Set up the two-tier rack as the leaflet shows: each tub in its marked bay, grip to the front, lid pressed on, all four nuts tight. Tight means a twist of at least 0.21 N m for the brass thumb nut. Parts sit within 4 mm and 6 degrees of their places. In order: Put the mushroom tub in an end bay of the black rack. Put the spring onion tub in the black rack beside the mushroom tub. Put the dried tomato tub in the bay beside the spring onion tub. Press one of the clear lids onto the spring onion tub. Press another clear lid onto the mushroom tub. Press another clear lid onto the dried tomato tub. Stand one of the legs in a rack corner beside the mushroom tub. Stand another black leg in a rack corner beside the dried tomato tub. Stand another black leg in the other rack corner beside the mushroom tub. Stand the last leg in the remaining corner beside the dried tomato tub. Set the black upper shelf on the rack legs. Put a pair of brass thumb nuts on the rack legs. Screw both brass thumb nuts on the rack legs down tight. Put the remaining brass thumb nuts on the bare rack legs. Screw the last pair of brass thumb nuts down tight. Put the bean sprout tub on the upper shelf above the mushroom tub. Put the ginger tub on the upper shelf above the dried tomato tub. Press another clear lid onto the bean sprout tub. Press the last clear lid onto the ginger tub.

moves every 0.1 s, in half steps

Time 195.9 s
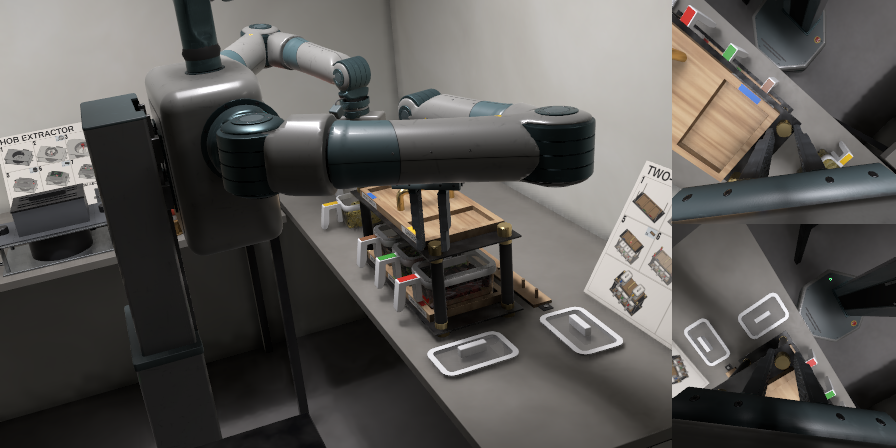C523 R526653574500600499407500537036e564582498 L497653672500600500407500537036e440573734

R504500497500410500500 L494496499500412500500e498498500
R506498497500378500500 L491498497500378500500
R506498499502366500500 L491498495502364500500
R506498499502362500500e499488496 L491498493500362500500e500502500
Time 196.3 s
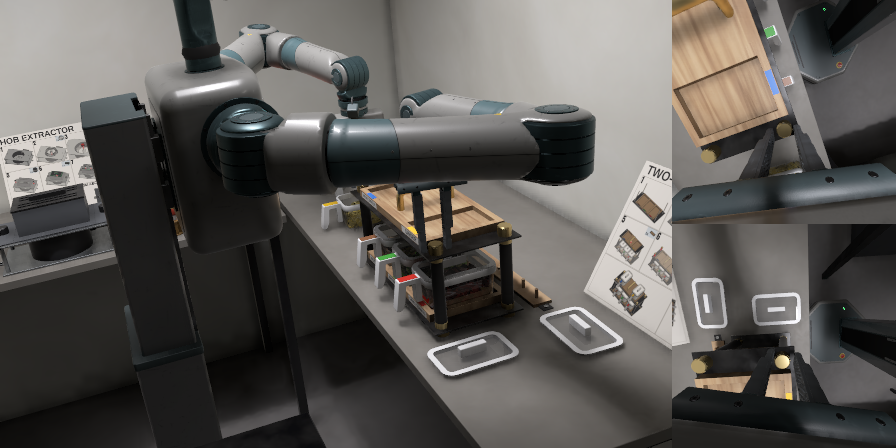C523 R527653574500600499402500478036e564582497 L496653672500600500403500478036e439573734

R504498501500362500500 L493498493500362500500e502498500
R504498501500394500500 L495496495500394500500
R500498500500438500464 L495498497500438500464
hold
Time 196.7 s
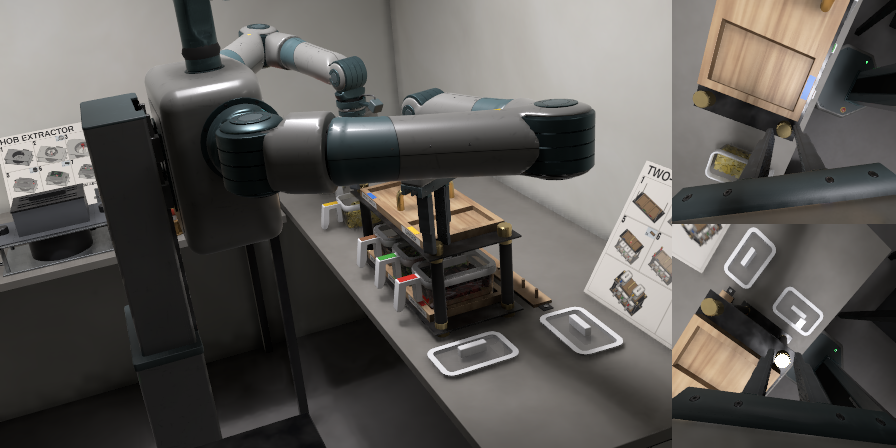C523 R529653574501600500436500423027e564580498 L495653671500600500436500423034e439573734

hold
hold
hold
R493498493500532500500 L502498500500532500500
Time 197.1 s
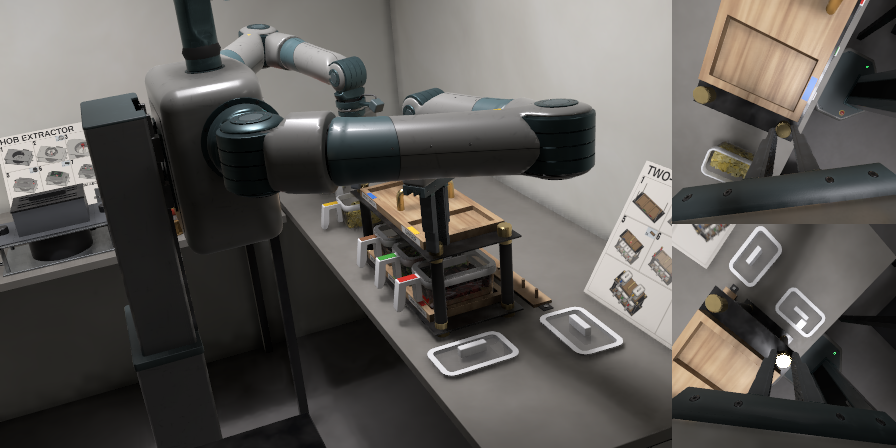C523 R529653574501600500438500422027e564579498 L494653671500600500438500422027e439573734

R493498493500578500500 L504498501502576500500
R490498491500618500500 L505498503502616500500
R490500491498636502500e500510500 L507498503502636500500
R489500492498640502500e500510498 L508498501500642500500e508494499
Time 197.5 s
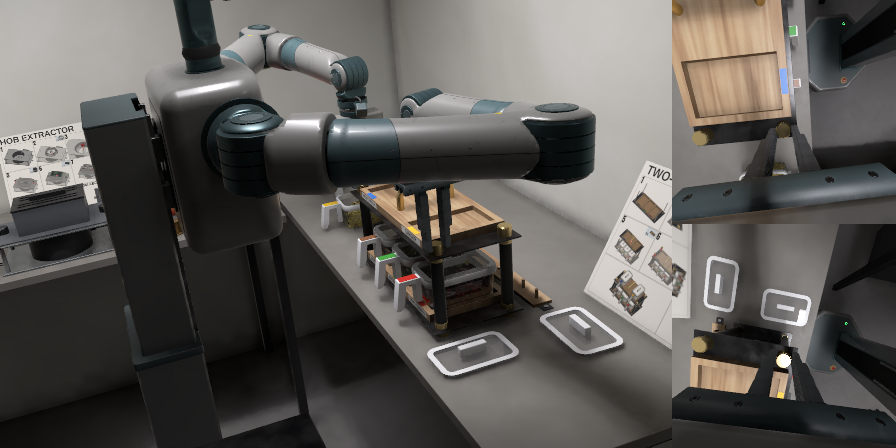C523 R528653574501600500404501473028e564581497 L495653672499600500404499473028e439574734

R487500494498642502500e500508502 L510498498500644500500e512492498
R487500496500624500500e501508504 L508498499500622498500e508492499
R489500498500580500500 L506498499500580498500
hold
